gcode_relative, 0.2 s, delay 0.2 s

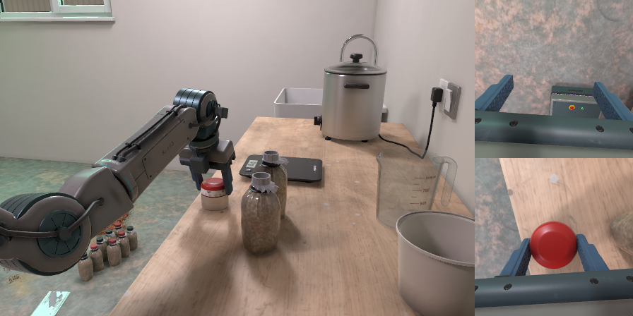R 783 -532 49, 35 -6 -93, -16 -99 0, 61. L 723 241 23, 0 0 -100, 0 -100 0, 110. Camera 8 -756 396, 92 20 -33, 21 -98 0

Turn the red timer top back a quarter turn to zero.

T1 G91 G1 X0.5 Y-1.0 Z-0.4 A0.0 B0.2 C4.9 S53.0
